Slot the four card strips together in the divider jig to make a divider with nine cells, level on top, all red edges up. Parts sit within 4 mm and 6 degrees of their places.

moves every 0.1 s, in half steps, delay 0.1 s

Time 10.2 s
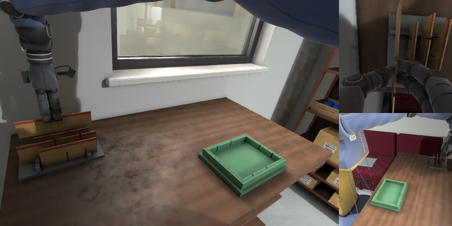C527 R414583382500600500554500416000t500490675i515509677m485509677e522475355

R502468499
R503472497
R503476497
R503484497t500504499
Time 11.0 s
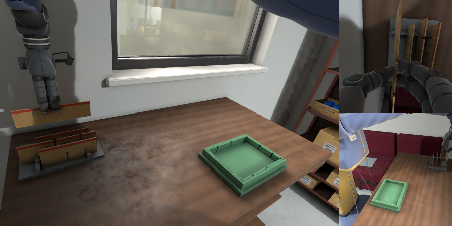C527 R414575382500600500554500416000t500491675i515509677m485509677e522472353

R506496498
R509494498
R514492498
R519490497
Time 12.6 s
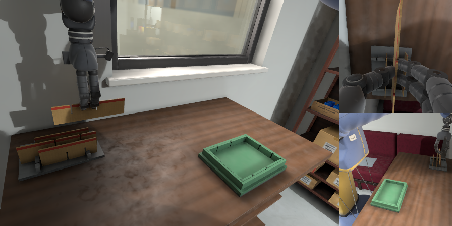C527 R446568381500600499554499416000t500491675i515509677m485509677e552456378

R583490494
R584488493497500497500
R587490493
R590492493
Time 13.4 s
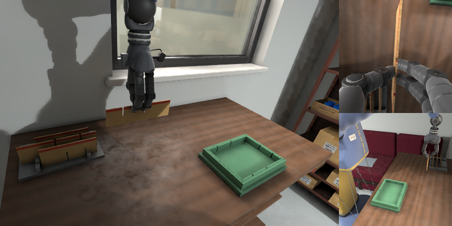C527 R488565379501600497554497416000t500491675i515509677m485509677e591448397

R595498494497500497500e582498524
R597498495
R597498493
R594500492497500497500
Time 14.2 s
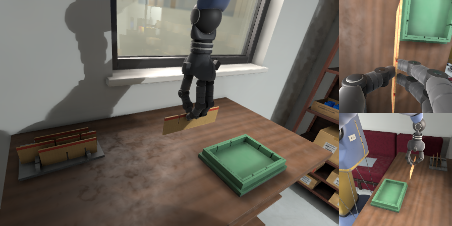C527 R530566376502600496554495416000t500491675i515509677m485509677e629449404

R583508494e575510507
R580508494
R575510495
R570512495
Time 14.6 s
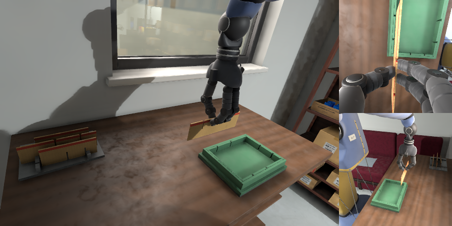C527 R548569376503600495553494416000t500491675i515509677m485509677e646451405

R565514496497500497500e561518500
R561516497
R556518497
R548520498t500505498i500496499m500496499
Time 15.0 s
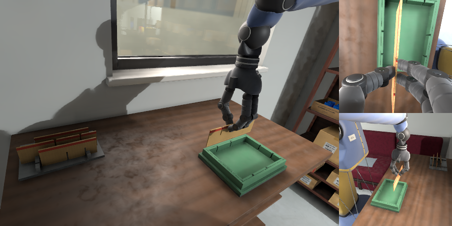C527 R560572375504600494553493416000t500491675i515509677m485509677e656454405

R543520497
R537520500
R530520498500502497500
R523518499e520514501
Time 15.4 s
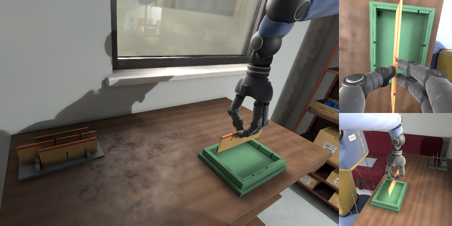C527 R570578375504600493553492416000t500491675i515509677m485509677e666460405

R516516500
R511512498
R509508498
R504504499
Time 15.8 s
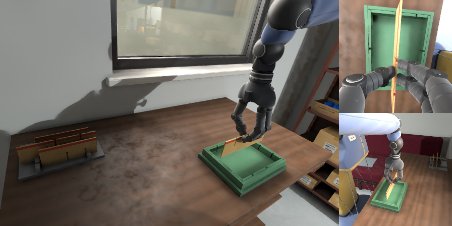C527 R573581376505600493553492415000t500491675i515509677m485509677e668462405

hold
hold
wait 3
R499498496
R496498495
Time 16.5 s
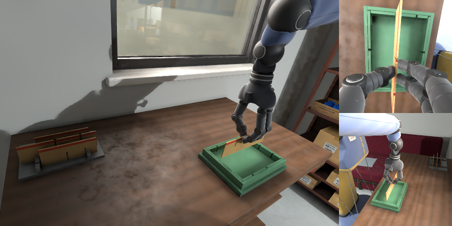C527 R573581376505600493553492415000t500491675i515509677m485509677e668462406

hold
hold
hold
R500498497
R500500497499500498500
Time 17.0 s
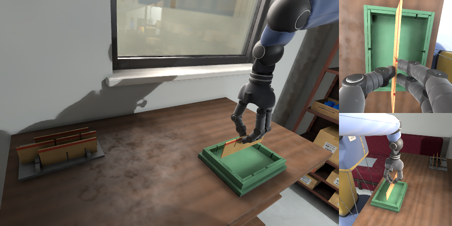C527 R573582376505600493553492415000t500491675i515509677m485509677e668462406

R502504499
R502506499
R502508499498500501500
R502510499
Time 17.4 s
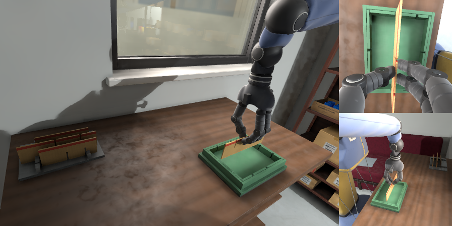C527 R573583376505600492553491415000t500491675i515509677m485509677e668463406

R502508499499500498500
R500506497
R499504498
R500502497500500500500
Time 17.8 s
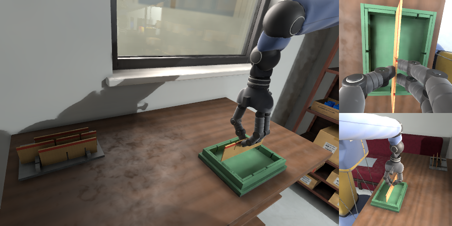C527 R573585376506599491553490416000t500491675i515509677m485509677e668465407

hold
R500498497
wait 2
R499498498
hold
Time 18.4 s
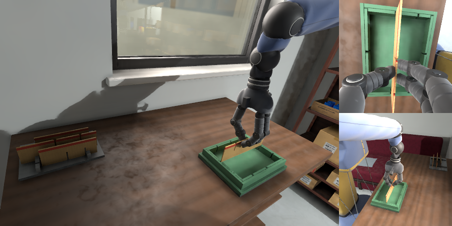C527 R573586376506599491553489416000t500491675i515509677m485509677e668465407

hold
R500500497
R500502497
R499504496
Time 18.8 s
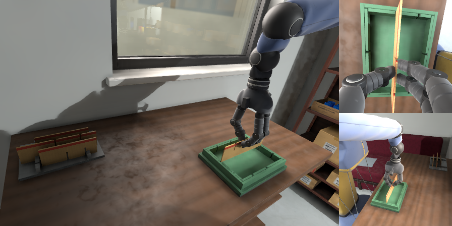C527 R573586376506599491553489416000t500491675i515509677m485509677e668466407

R499504496e503502500
R500504497
R499504498
R499504498
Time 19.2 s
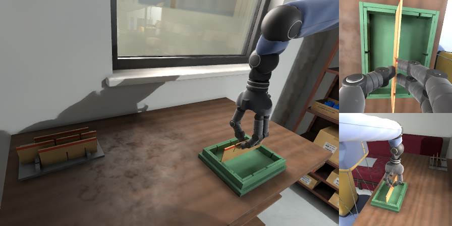C527 R573588376506599491553489416000t500491675i515509677m485509677e667465407

R499502496
R499500496
hold
hold
R500500497
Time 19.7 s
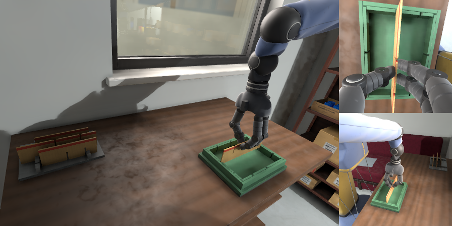C527 R573589376506599491553489416000t500491675i515509677m485509677e667466407

R500502497
R500504497
R500504497501500502500
R499506496
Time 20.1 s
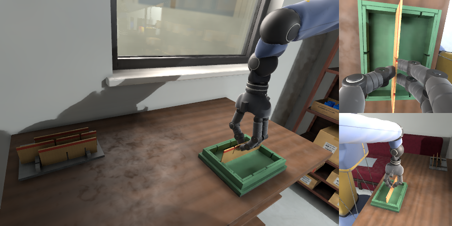C527 R573590376505599491553490416000t500491675i515509677m485509677e667467408

R499508496
R499508498
R499506498
R499504496
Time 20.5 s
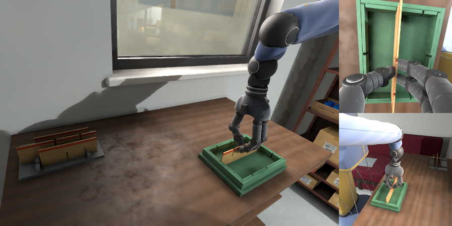C527 R573592376505600491553490416000t500491675i515509677m485509677e667468408

R499502496
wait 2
Rt500503499i500498499m500498499
Rt500499500i500499500m500499500
Rt500498500i500502500m500502500
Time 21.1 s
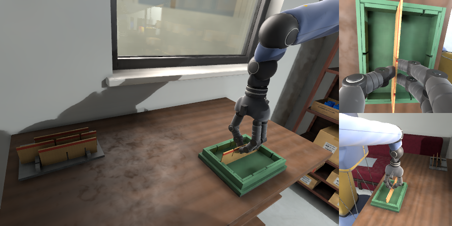C527 R573592376505600492553490416000t500491675i515510677m485509677e667469408

Rt500497500i500503500m500503500
Rt500497500i500504500m500504500
R500498497t500493500i500506500m500507500
Rt500493501i500506500
